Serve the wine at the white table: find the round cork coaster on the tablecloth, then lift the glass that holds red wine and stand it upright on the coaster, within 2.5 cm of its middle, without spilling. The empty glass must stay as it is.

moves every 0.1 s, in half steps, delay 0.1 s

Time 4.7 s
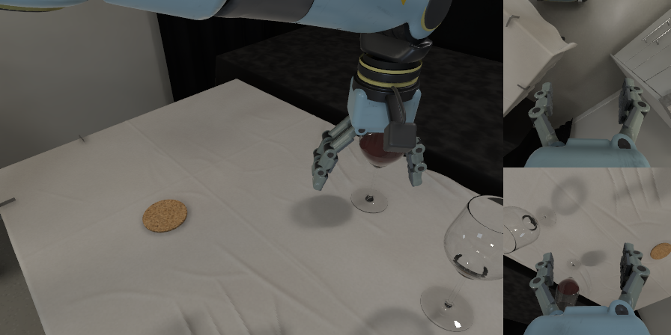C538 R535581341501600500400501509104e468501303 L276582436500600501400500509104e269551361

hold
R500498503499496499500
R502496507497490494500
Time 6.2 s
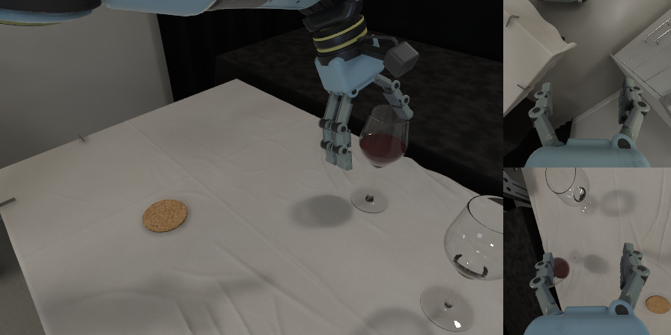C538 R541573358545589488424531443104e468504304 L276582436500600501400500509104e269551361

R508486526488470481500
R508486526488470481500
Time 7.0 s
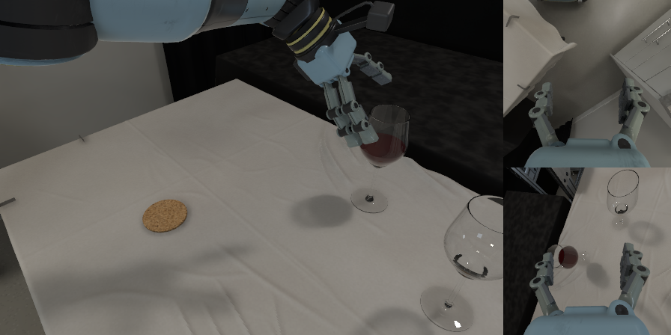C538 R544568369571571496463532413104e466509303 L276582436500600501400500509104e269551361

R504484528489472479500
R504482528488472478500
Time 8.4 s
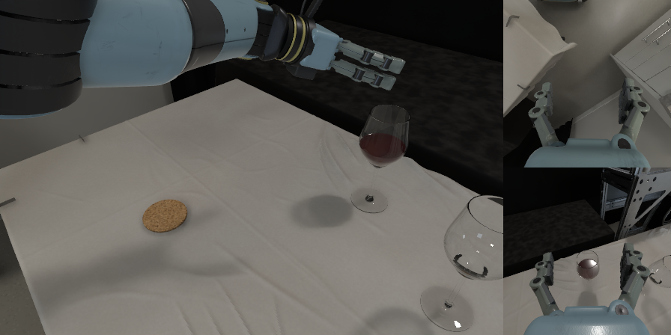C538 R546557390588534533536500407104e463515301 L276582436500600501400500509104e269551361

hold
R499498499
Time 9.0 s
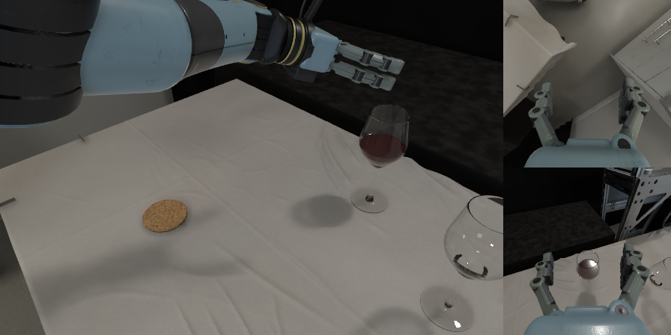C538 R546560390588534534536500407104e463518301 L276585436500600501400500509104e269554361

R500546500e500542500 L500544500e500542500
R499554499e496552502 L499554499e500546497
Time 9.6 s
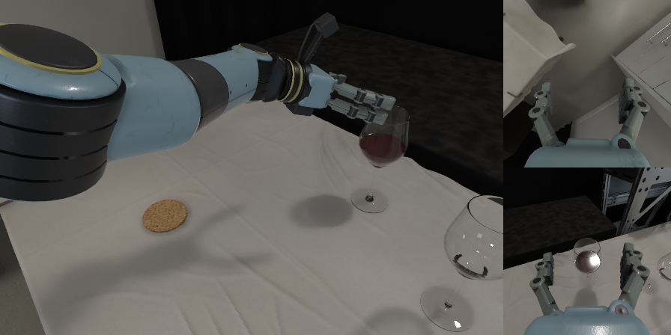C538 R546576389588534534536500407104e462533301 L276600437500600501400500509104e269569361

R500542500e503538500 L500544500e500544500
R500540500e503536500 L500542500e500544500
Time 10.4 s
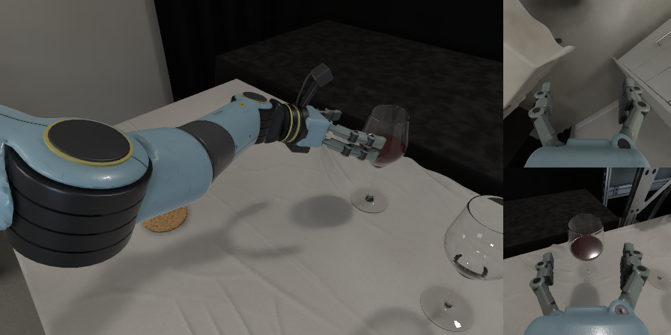C538 R546594390588534534536500407104e463549301 L276620436500600499400500509104e269588361

R500534500e508528500 L500544497e500546500
R500524500e510516498 L500534497497500500500e500540503
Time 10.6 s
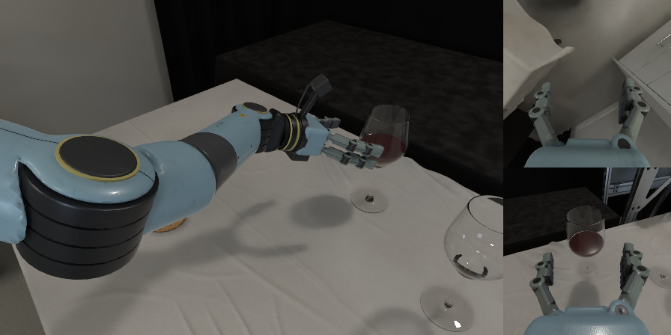C538 R546598390588534534536500407104e464553301 L276625436500600499400500509104e269593361

R500512500 L499518499e499522504
L499504501500500500500
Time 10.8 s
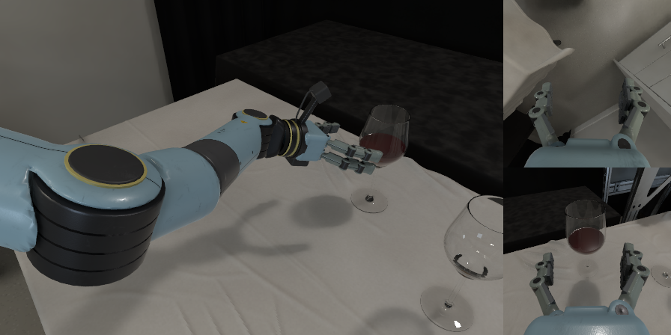C538 R546600390588534534536500407104e465554301 L276627436500600498400500509104e269596361

hold
hold
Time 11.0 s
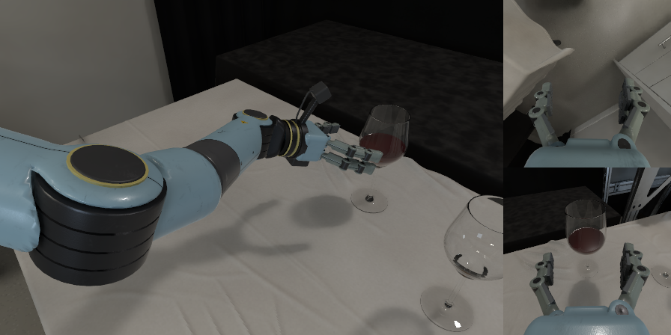C538 R546599390588534534536500407104e465554301 L276627436500600499400500509104e269596361

L500502497
hold
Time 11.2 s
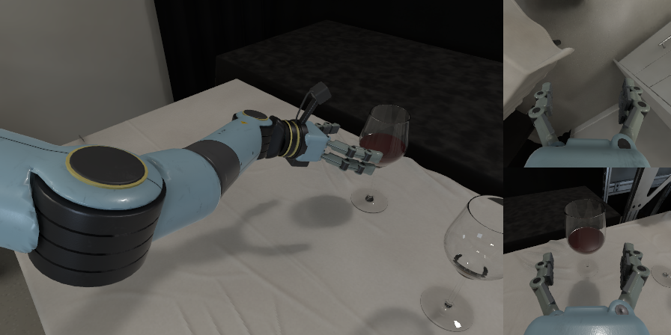C538 R546600390588534534536500407104e465554301 L276627436500600498400500509104e269596361

R510502504
R529510513500498500500
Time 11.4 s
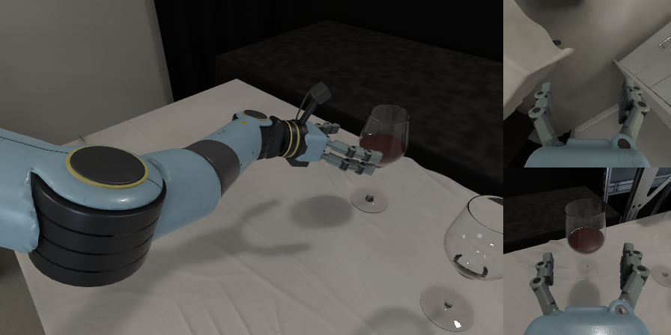C538 R547600390588534534536500407104e465555302 L276627435500600498400500509104e269596361

R548518522
R559522527
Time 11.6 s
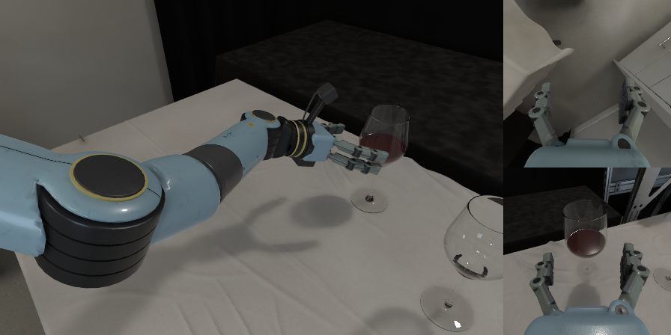C538 R552602392588534534536500407104e462560306 L276627435500600499400500509104e269596361

R559522527
R551520524
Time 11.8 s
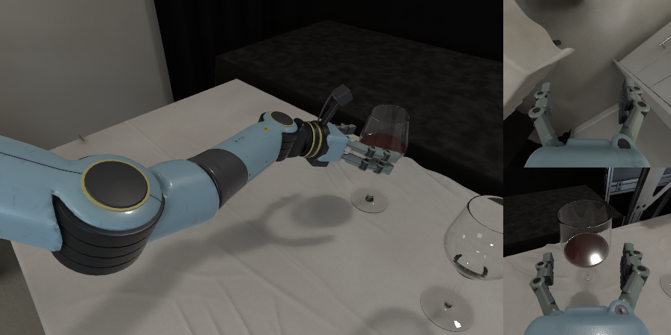C538 R560605395587535534536500407104e459565315 L276627436500600499400500509104e269596361

R538516518
R523510513
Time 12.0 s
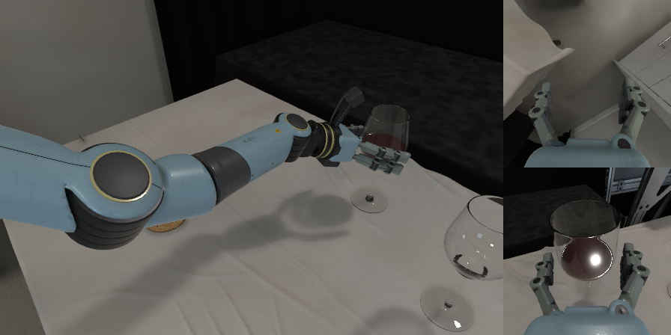C538 R563606397587535534536500407104e457566324 L276627436500600499400500509104e269596361

R513504506500500500473
hold
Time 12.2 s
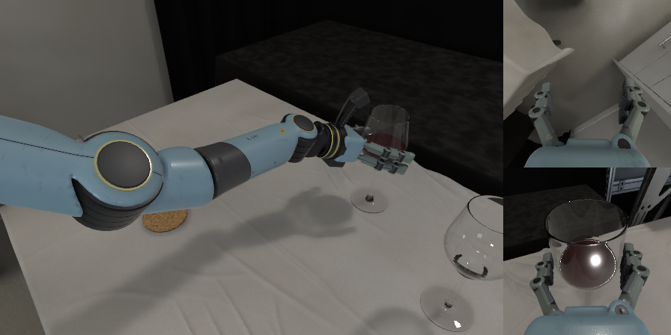C538 R565607398587535534536500407101e456566328 L276627435500600498400500509104e269596361

R503500500
hold
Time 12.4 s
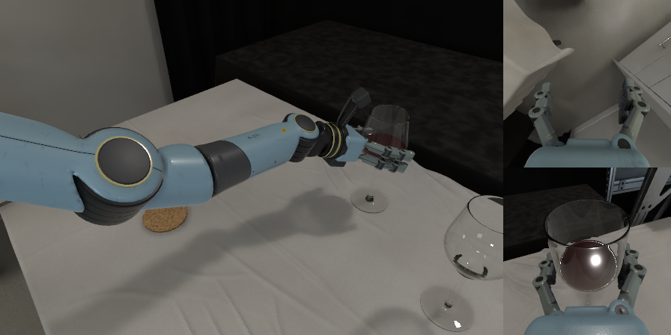C538 R565607397587535534536500407091e456566328 L276627435500600498400500509104e269596361

hold
R499500501
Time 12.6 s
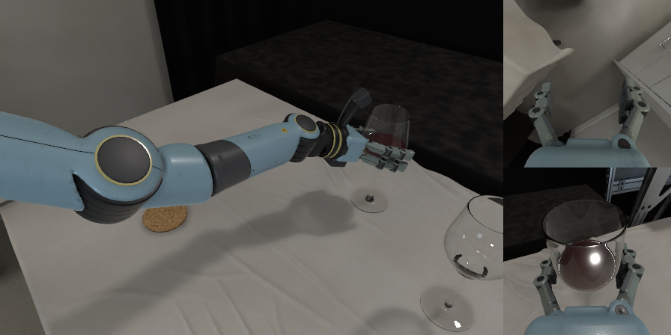C538 R565607397587535534536500407090e456566328 L276627435500600498400500509104e269596361

hold
hold
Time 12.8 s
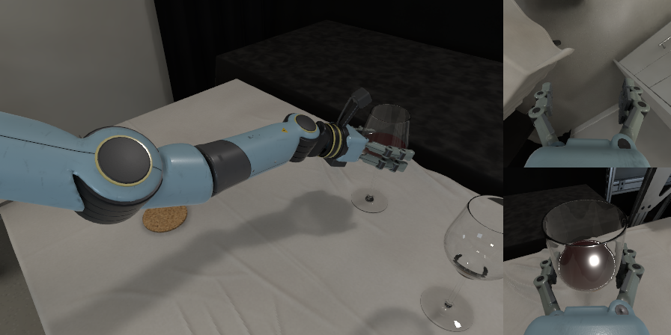C538 R565607397587535534536500407090e456566328 L276627435500600498400500509104e269596361

hold
R500492500
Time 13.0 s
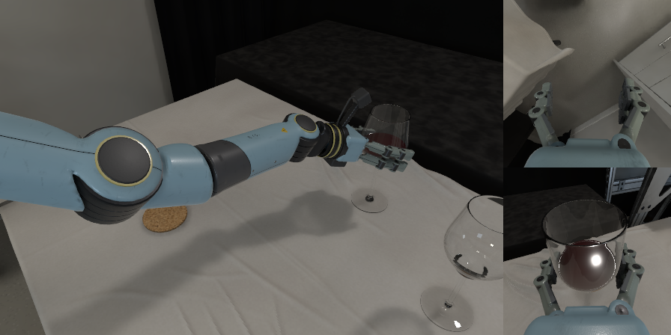C538 R565607397587535534536500407090e456566328 L276627435500600498400500509104e269596361

R499484501
R493470499
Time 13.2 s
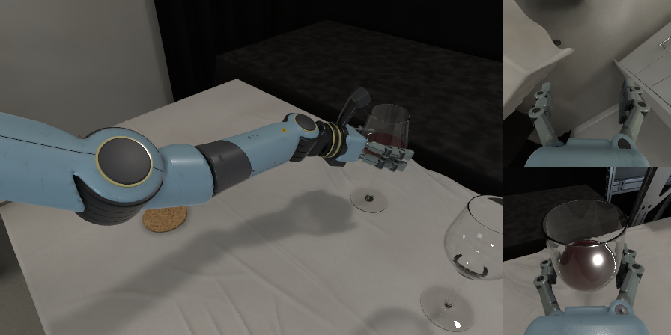C538 R565605398587535534536500407090e457566327 L276627436500600498400500509104e269596361

R484464497
R471464496499498499500
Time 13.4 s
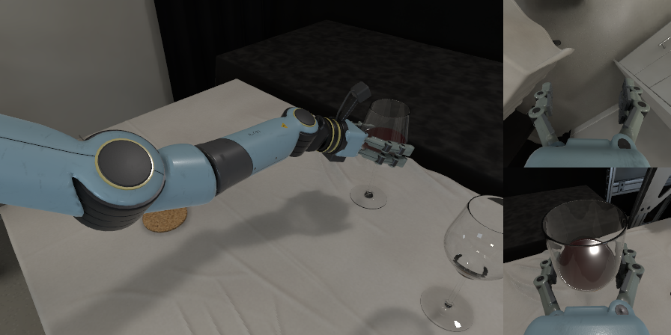C538 R563602397587535534536500407090e458565323 L276627436500600498400500509104e269596361

R457468497499496499500
R437478495501496499500
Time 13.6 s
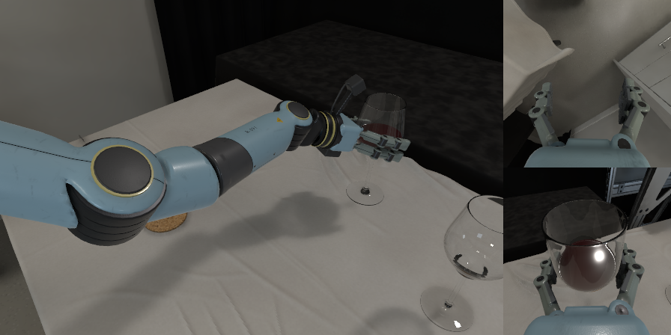C538 R557599397587534535537500407090e460564316 L276627436500600498400500509104e269596361

R420490496500496500500
R406496494500494500500
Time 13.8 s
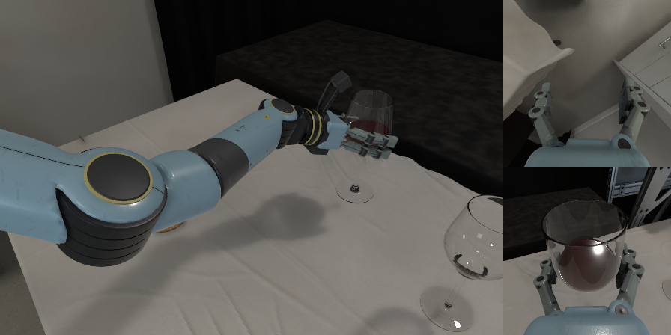C538 R548598397587534536539500408090e462561309 L276627435500600498400500509104e269596361

R398498494500494500500
R392498494500494500500
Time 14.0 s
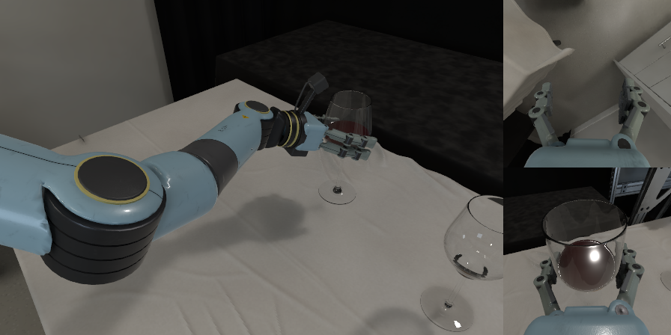C538 R539598396586534538541500409090e464556302 L276627436500600498400500509104e269596361

R392498494499494501500
R392496494499494501500
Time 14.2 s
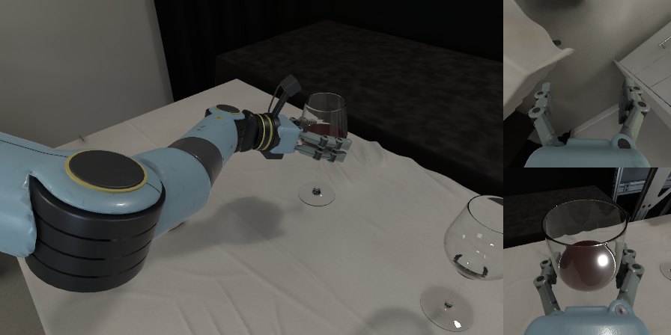C538 R525598396585534540543500410090e466551299 L276627436500600498400500509104e269596361

R394496496500494500500
R394496496500494500500
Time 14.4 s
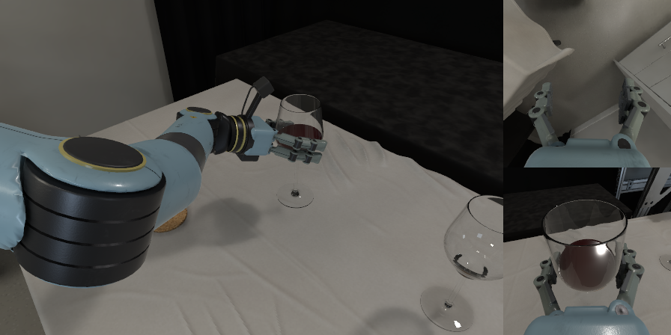C538 R516598395584534542545500411090e466549297 L276627435500600498400500509104e269596361

R394498496500494500500
R394498496
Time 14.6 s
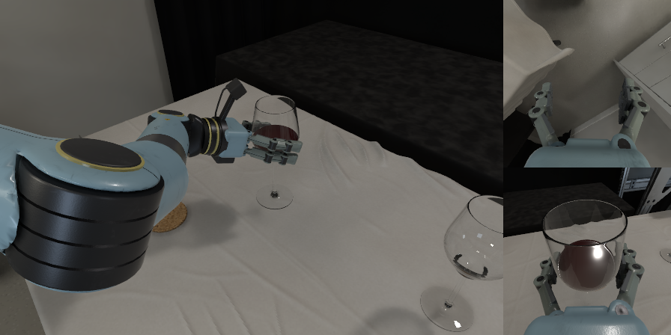C538 R504598395583535544547499412090e466550296 L276627436500600498400500509104e269596361

R392496494501494501500
R391496496503494500500
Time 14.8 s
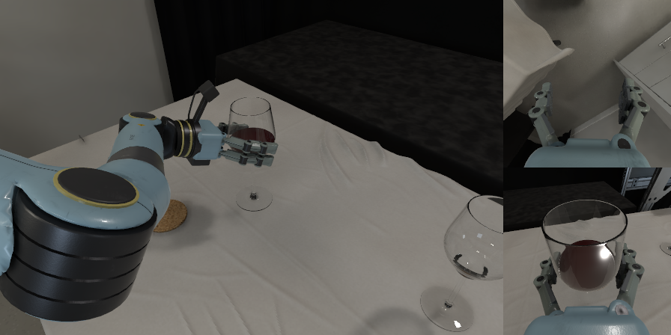C538 R493598394582535545548500412090e462557293 L276627435500600498400500509104e269596361

R392496497501494499500
R392496497501494499500
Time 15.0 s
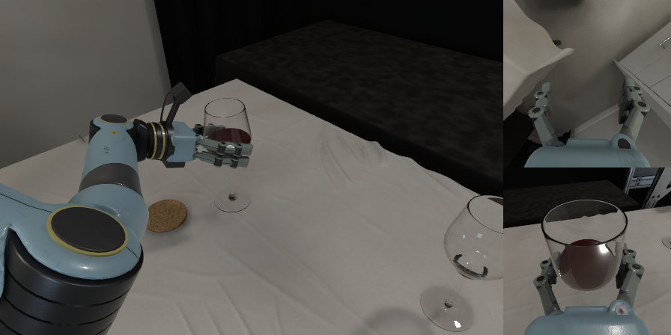C538 R479598394581535547550499414090e455568291 L276627435500600498400500509104e269596361

R392496497501494499500
R398500497501494501500
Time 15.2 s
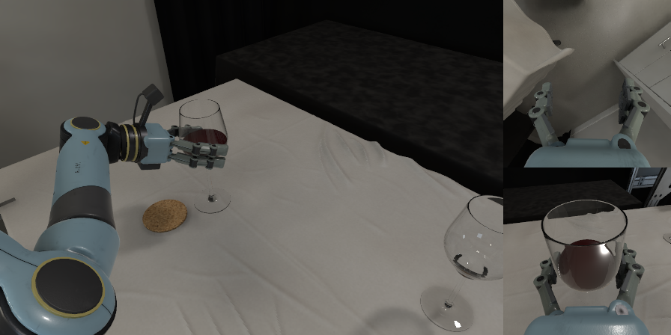C538 R467598393580535549552499415090e445580289 L276627435500600498400500509104e269596361

R411504498501494501500
R428508497
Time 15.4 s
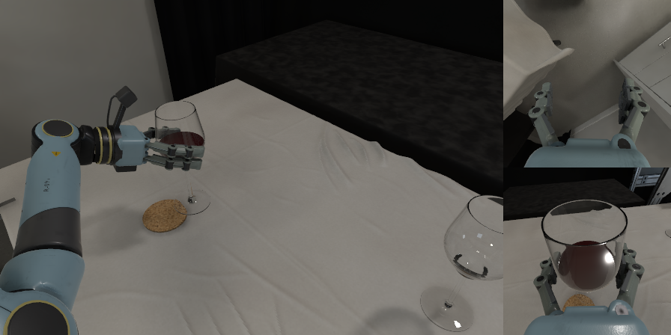C538 R460599393579535550553500415090e432590287 L276627435500600498400500509104e269596361

R442512499501498499500
R459514498501498499500
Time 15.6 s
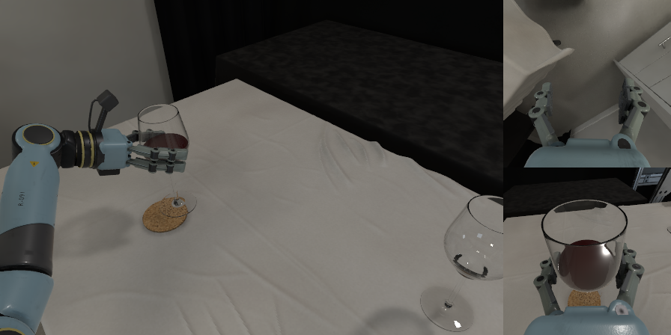C538 R453601393579534550554499416090e420597287 L276627435500600498400500509104e269596361

R472516499 L500500500
R484512499501498501500
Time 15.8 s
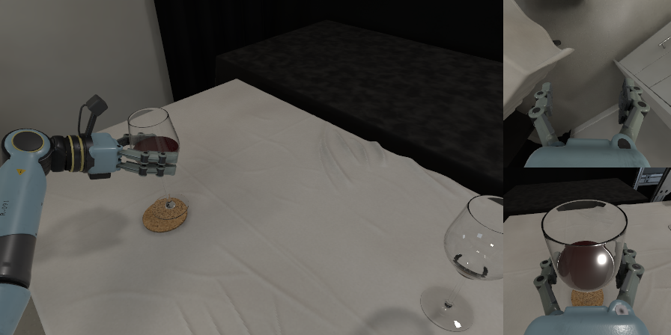C538 R450603393579534551554500416090e413599286 L276627436500600498400500509104e269596361

R493508499
hold
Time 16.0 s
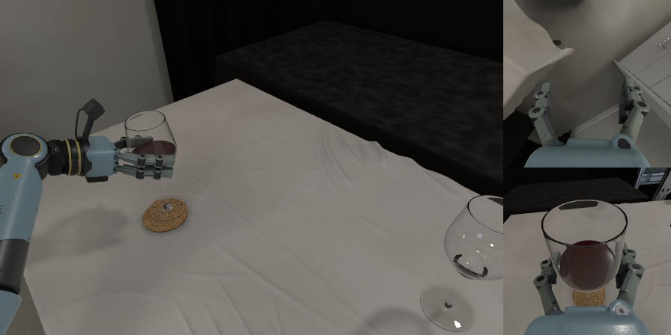C538 R450603393579534552555500416090e412599285 L276627436500600498400500509104e269596361

hold
hold
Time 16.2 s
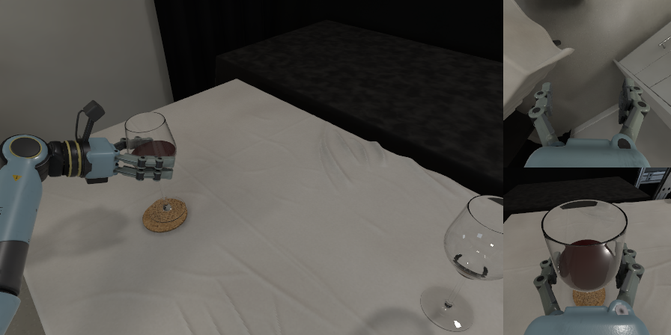C538 R450604393578534552555500416090e412599285 L276627436500600498400500509104e269596361

hold
R499500499
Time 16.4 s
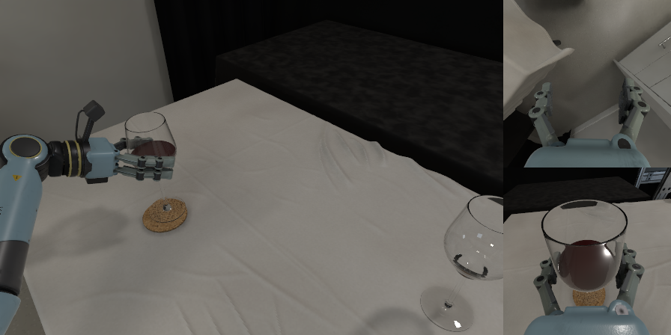C538 R450604393578534552555500416090e412599285 L276627436500600498400500509104e269596361

R496502499
R494504497
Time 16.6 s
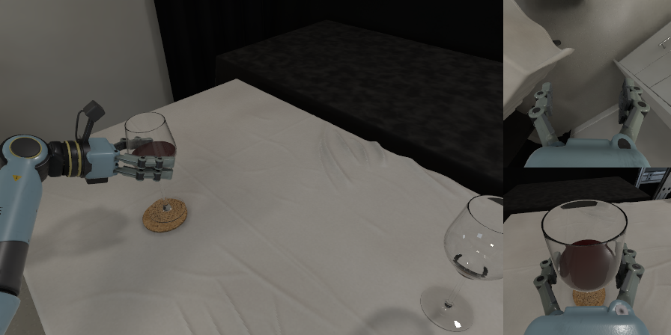C538 R449604393578534552555500416090e411600285 L276627436500600498400500509104e269596361

R494504497
R497506497
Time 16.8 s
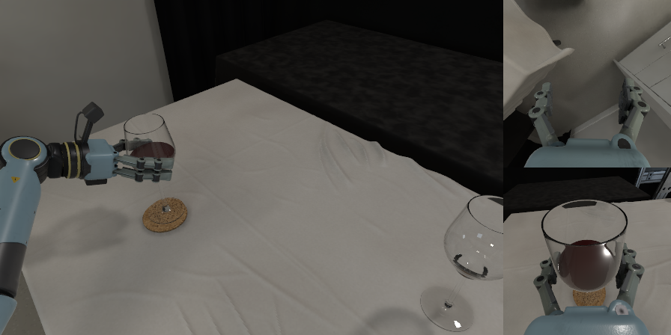C538 R449605392578534552555500416090e410600285 L276627436500600498400500509104e269596361

R499508499
R500508500
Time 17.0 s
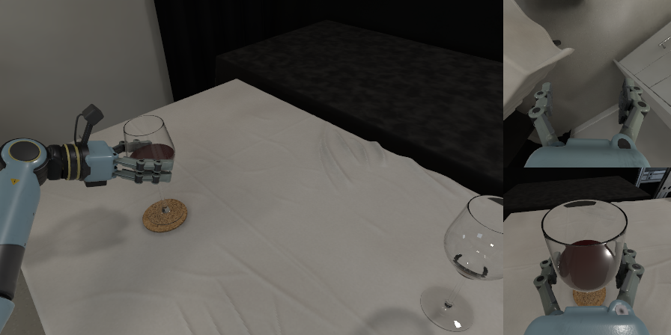C538 R449606392579534552555500416090e409600284 L276627436500600498400500509104e269596361

R500506500
R499498499
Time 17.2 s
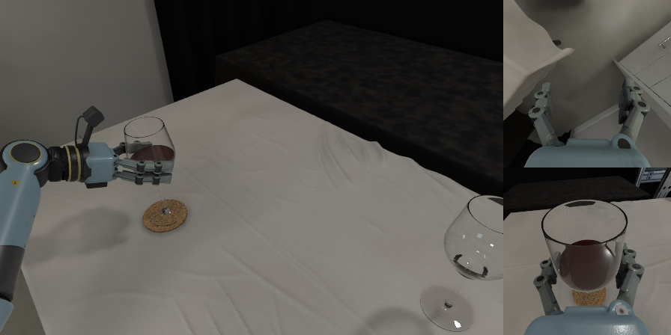C538 R449606392579534552555500416090e409600284 L276627435500600498400500509104e269596361

hold
hold
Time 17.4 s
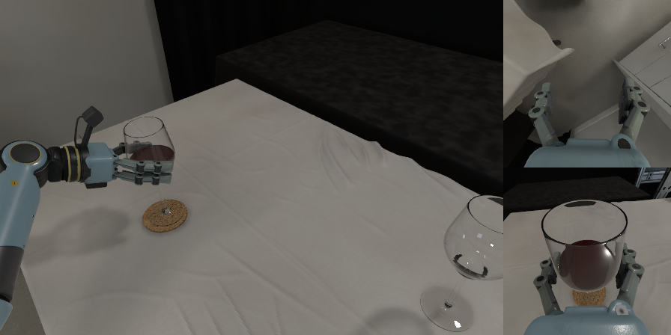C538 R449606392579534552555500416090e409600284 L276628436500600498400500509104e269596361

R500498500
hold
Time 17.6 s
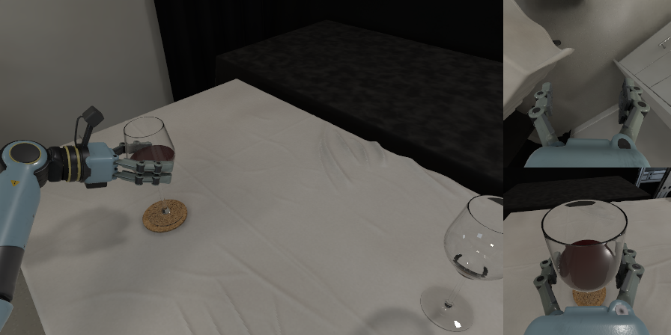C538 R449606392579534552555500416090e409600284 L276628436500600498400500509104e269596361

hold
R499498499500500500514
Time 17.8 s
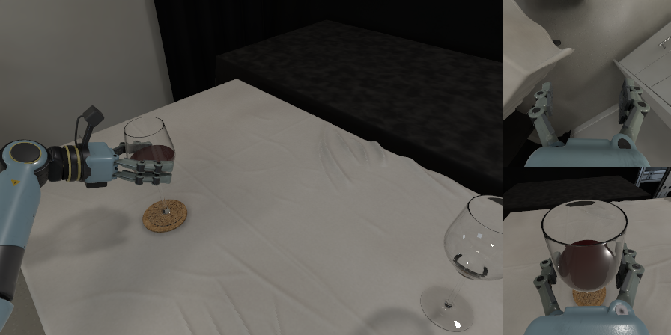C538 R449606392578534551555500416090e409600284 L276628436500600498400500509104e269596361

R497498497
R487494491
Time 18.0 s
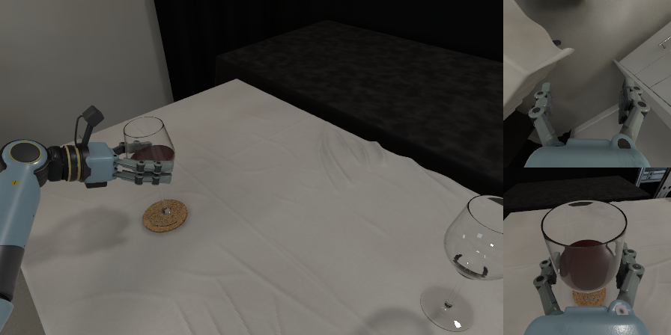C538 R448606392579534551555500416103e409600284 L276627436500600498400500509104e269596361

R476488481
R457480467
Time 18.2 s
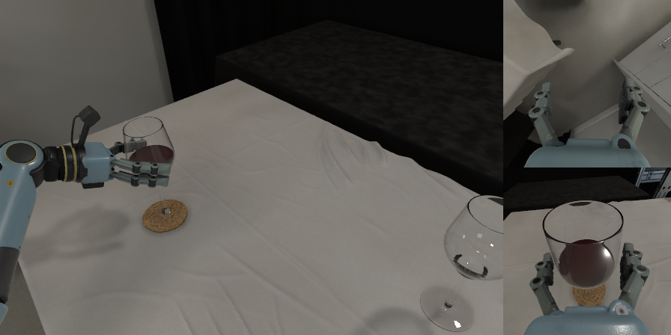C538 R446605390578535551555500416104e405601283 L276628436500600498400500509104e269596361

R445476450
R445478432
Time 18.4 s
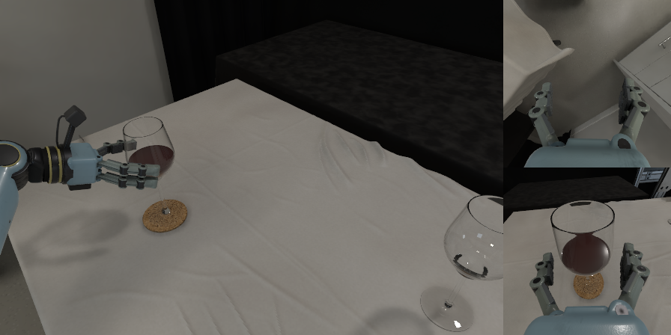C538 R438602384578535552555500416104e395601278 L276628436500600498400500509104e269596361

R453482417
R466488418
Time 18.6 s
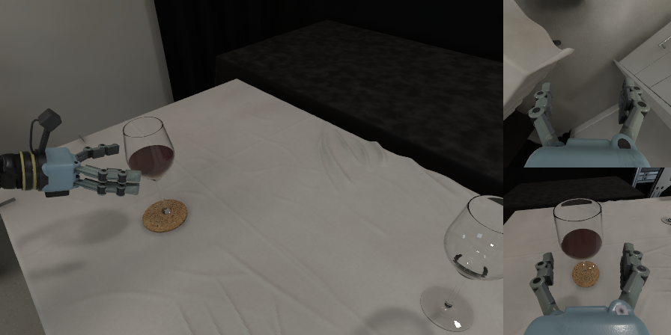C538 R434600375578535551555500416104e384597270 L276628436500600498400500509104e269596361

R477492430
R488498460
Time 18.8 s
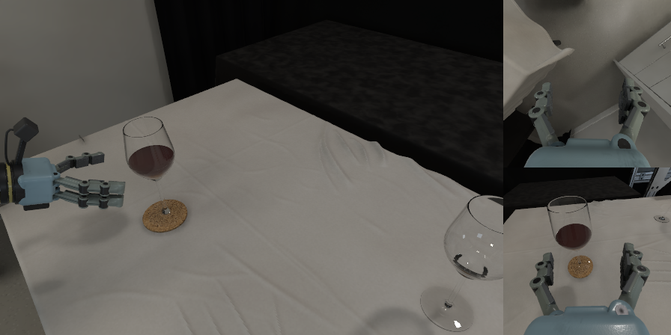C538 R431600368578535552555500417104e377592261 L276627435500600498400500509104e269596361

hold
hold
